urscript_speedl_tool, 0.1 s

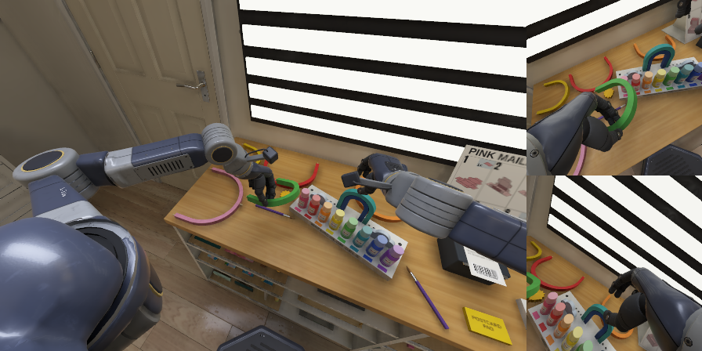R 255 382 350, 1 93 38, 28 -36 89, 32, tips 15 23 124, 23 70 126, 7 70 125, -10 40 66, -21 40 59. L 11 469 354, 19 91 -38, -44 -26 -86, 9, tips 15 -36 123, 23 -60 125, 7 -60 124, -10 -43 56, -22 -42 51. Base. Camera 650, 0 72 70, 100 0 0

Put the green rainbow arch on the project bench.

speedl(in_tool([-0.064, 0.082, 0.098, 0.44, -0.22, 0.52]), a=5) # right
rq_move(171) # right
set_thumb([0.000, 0.000, 0.000]) # right
set_index([0.000, 0.000, 0.000]) # right
set_middle([0.000, 0.000, 0.000]) # right
set_ring([0.000, 0.000, 0.000]) # right
set_little([0.000, 0.000, 0.000]) # right
speedl(in_tool([0.082, 0.126, 0.151, 0.37, -0.29, -0.51]), a=5) # left
rq_move(255) # left
set_thumb([0.000, 0.000, 0.000]) # left
set_index([0.000, 0.000, 0.000]) # left
set_middle([0.000, 0.000, 0.000]) # left
set_ring([0.000, 0.000, 0.000]) # left
set_little([0.000, 0.000, 0.000]) # left
set_base([0.000, 0.000, 0.00])
